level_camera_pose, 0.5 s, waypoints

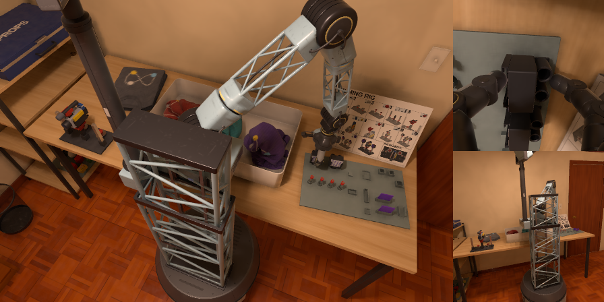R 435 1122 838, 1 100 3, 23 -3 97, 55, tips 0 -40 176, 30 125 157, 0 38 178, -30 124 157. Base. Camera 1181, 0 79 61, 100 0 0
R609780460501600503523497597055t500500500i500500500m500500500r500500500 B500500500

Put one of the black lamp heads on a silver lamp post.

R609781460501600503523497597045t500505500i500500501m500495500 B500500501
